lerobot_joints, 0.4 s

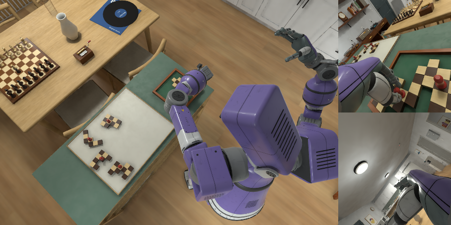R joints 39 42 17 120 -74 50 -119, 414 -200 545, 0 99 16, 97 -4 24, 96, tips 15 -12 123, 21 106 124, 4 106 125, -13 107 122. L joints 91 13 -105 64 67 -102 146, 512 142 56, -4 2 -100, 2 -100 -2, 11, tips 14 -32 125, 25 -58 127, 6 -58 126, -10 -38 60. Torso joints 515. Base. Camera 5 338 1134, 34 -8 -94, -18 -98 2
{"right_j1.pos": 39.3, "right_j2.pos": 42.1, "right_j3.pos": 16.7, "right_j4.pos": 120.0, "right_j5.pos": -74.3, "right_j6.pos": 49.8, "right_j7.pos": -119.5, "right_grip.pos": 100, "right_thumb_x.pos": 15.0, "right_thumb_y.pos": -12.0, "right_thumb_z.pos": 123.1, "right_index_x.pos": 21.1, "right_index_y.pos": 105.6, "right_index_z.pos": 124.2, "right_middle_x.pos": 4.0, "right_middle_y.pos": 106.2, "right_middle_z.pos": 125.3, "right_ring_x.pos": -12.5, "right_ring_y.pos": 106.7, "right_ring_z.pos": 121.6, "left_j1.pos": 90.6, "left_j2.pos": 12.6, "left_j3.pos": -104.8, "left_j4.pos": 64.3, "left_j5.pos": 66.7, "left_j6.pos": -102.3, "left_j7.pos": 146.0, "left_grip.pos": 12, "left_thumb_x.pos": 14.4, "left_thumb_y.pos": -31.9, "left_thumb_z.pos": 125.2, "left_index_x.pos": 25.3, "left_index_y.pos": -58.2, "left_index_z.pos": 126.6, "left_middle_x.pos": 6.5, "left_middle_y.pos": -58.3, "left_middle_z.pos": 125.8, "left_ring_x.pos": -9.9, "left_ring_y.pos": -38.4, "left_ring_z.pos": 60.5, "t1.pos": 515.3, "forward.pos": 0.0, "left.pos": 0.0, "turn_left.pos": 0.0}

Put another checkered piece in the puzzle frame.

{"right_j1.pos": 39.3, "right_j2.pos": 42.2, "right_j3.pos": 16.7, "right_j4.pos": 120.0, "right_j5.pos": -74.3, "right_j6.pos": 49.8, "right_j7.pos": -119.4, "right_grip.pos": 100, "right_thumb_x.pos": 14.9, "right_thumb_y.pos": -11.9, "right_thumb_z.pos": 123.1, "right_index_x.pos": 21.1, "right_index_y.pos": 105.6, "right_index_z.pos": 124.3, "right_middle_x.pos": 3.9, "right_middle_y.pos": 106.2, "right_middle_z.pos": 125.3, "right_ring_x.pos": -12.6, "right_ring_y.pos": 106.7, "right_ring_z.pos": 121.6, "left_j1.pos": 95.3, "left_j2.pos": 16.9, "left_j3.pos": -105.2, "left_j4.pos": 72.2, "left_j5.pos": 68.6, "left_j6.pos": -104.5, "left_j7.pos": 145.8, "left_grip.pos": 33, "left_thumb_x.pos": 15.3, "left_thumb_y.pos": -23.0, "left_thumb_z.pos": 124.1, "left_index_x.pos": 24.1, "left_index_y.pos": -69.9, "left_index_z.pos": 125.4, "left_middle_x.pos": 6.5, "left_middle_y.pos": -69.4, "left_middle_z.pos": 125.1, "left_ring_x.pos": -9.9, "left_ring_y.pos": -39.4, "left_ring_z.pos": 64.1, "t1.pos": 515.1, "forward.pos": 0.0, "left.pos": -0.1, "turn_left.pos": 0.0}
